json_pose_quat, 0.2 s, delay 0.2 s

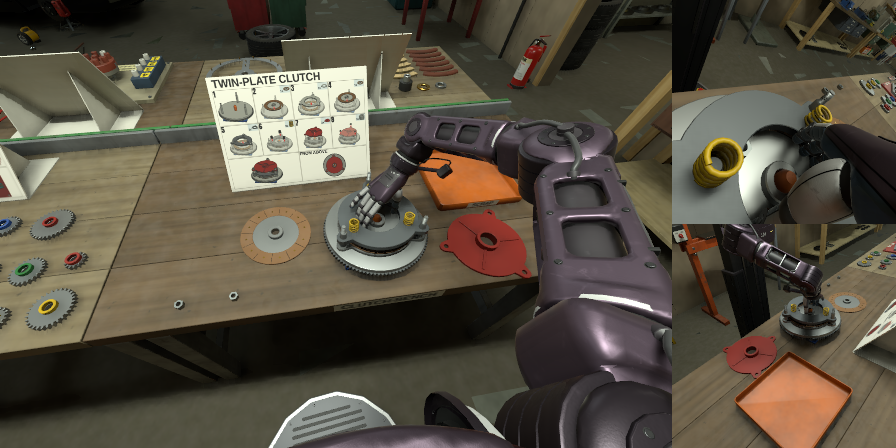R 513 -231 931, -2 -7 -100, -33 94 -6, 79, tips 15 15 108, 20 106 94, 3 107 103, -12 100 98, -32 103 71. Base. Head -13 52. Camera 129 -21 1434, 60 -14 -79, -23 -97 0
{"arm": {"position": [0.513, -0.231, 0.931], "rotation": [0.014, 0.168, -0.985, 0.034], "gripper": 0.079, "thumb": [0.015, 0.015, 0.108], "index": [0.020, 0.106, 0.094], "middle": [0.003, 0.107, 0.103], "ring": [-0.012, 0.100, 0.098], "little": [-0.032, 0.103, 0.071]}, "base": [0.000, 0.000, 0.000], "head": [-0.231, 0.907]}

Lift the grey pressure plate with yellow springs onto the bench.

{"arm": {"position": [0.514, -0.230, 0.943], "rotation": [0.006, 0.155, -0.988, 0.028], "gripper": 0.081, "thumb": [0.036, -0.030, 0.091], "index": [0.025, 0.120, 0.082], "middle": [-0.001, 0.124, 0.090], "ring": [-0.025, 0.116, 0.086], "little": [-0.032, 0.104, 0.071]}}
